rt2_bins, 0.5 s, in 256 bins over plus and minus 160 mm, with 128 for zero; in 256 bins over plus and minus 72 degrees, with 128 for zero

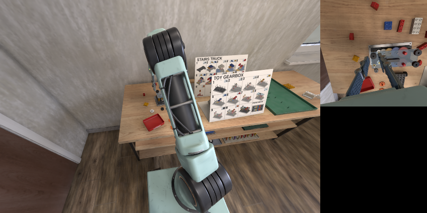R 622 57 120, 0 0 -100, 30 -95 0, 33. Base. Head -8 48. Camera -2 124 604, 66 -9 -74, -14 -99 0

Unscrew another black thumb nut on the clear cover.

0 127 128 121 128 128 119 193 128 128 128 128 128
